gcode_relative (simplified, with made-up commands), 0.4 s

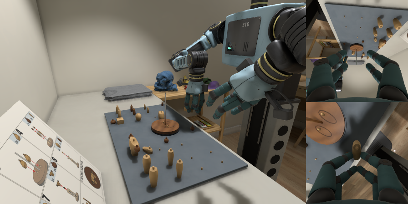R 321 35 876, -1 1 -100, -76 -64 0, 12, tips 19 -15 130, 19 14 131, -19 6 128, -19 -6 128. L 383 327 1006, 16 -65 -75, 97 24 0, 45, tips 19 30 131, 19 -31 131, -19 -31 131, -19 30 131. Base. Camera 634 685 1165, -18 -93 -34, -98 19 -2

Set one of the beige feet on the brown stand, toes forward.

T1 G91 G1 X26.6 Y6.4 Z7.5 A-0.2 B-0.2 C16.6 S0.3
T2 G91 G1 X0.0 Y0.0 Z0.0 A0.0 B0.0 C0.0 S44.9
